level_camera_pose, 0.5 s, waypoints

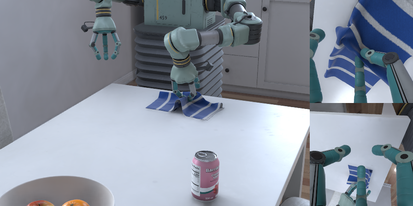R -193 513 1934, 5 95 -29, 81 14 57, 45, tips 0 -31 147, 26 15 146, -26 15 147. L 115 617 1740, 17 94 29, 52 17 -84, 46, tips 0 7 145, 66 -38 147, -6 -8 146. Camera 657, 0 34 94, 100 1 0
R452628733505595471581514557045t500500500i500500500m500500500 L529654685517594529552517416046t500500500i500500500m500500500

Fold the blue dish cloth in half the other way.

R452628734505595471581514557045i500500501 L529660685517594529552517416031t500495498m505507497
